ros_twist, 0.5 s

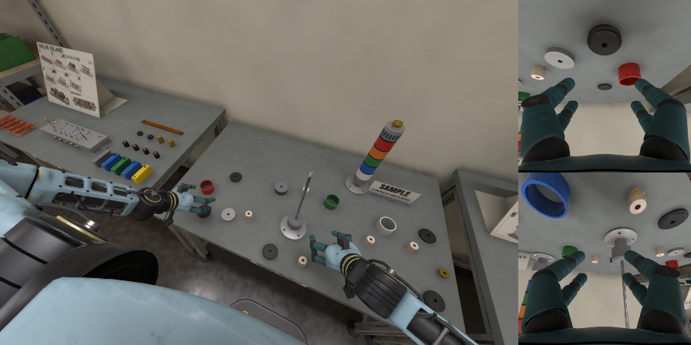R 387 -64 130, 55 37 -75, -56 83 0, 52, tips 19 -34 131, 19 35 131, -19 35 131, -19 -35 131. L 379 384 96, 66 -12 -75, 17 98 0, 80, tips 18 49 131, 19 -48 131, -19 -48 131, -19 48 131. Base. Camera 121 32 710, 57 26 -78, 41 -91 0

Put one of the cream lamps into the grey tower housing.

right_twist: {linear: {x: -0.051, y: 0.061, z: -0.111}, angular: {x: 0.00, y: 0.00, z: 0.02}}
right_gripper: {position: 0.044}
right_thumb: {thumb_x: 0.000, thumb_y: 0.006, thumb_z: 0.000}
right_index: {index_x: 0.000, index_y: -0.004, index_z: 0.000}
right_middle: {middle_x: 0.000, middle_y: -0.004, middle_z: 0.000}
right_ring: {ring_x: 0.000, ring_y: 0.004, ring_z: 0.000}
left_twist: {linear: {x: 0.000, y: 0.001, z: 0.000}, angular: {x: 0.00, y: 0.00, z: 0.00}}
left_gripper: {position: 0.081}
left_thumb: {thumb_x: 0.000, thumb_y: 0.000, thumb_z: 0.000}
left_index: {index_x: 0.000, index_y: 0.000, index_z: 0.000}
left_middle: {middle_x: 0.000, middle_y: 0.000, middle_z: 0.000}
left_ring: {ring_x: 0.000, ring_y: 0.000, ring_z: 0.000}
cmd_vel: {linear: {x: 0.000, y: 0.000}, angular: {z: 0.000}}
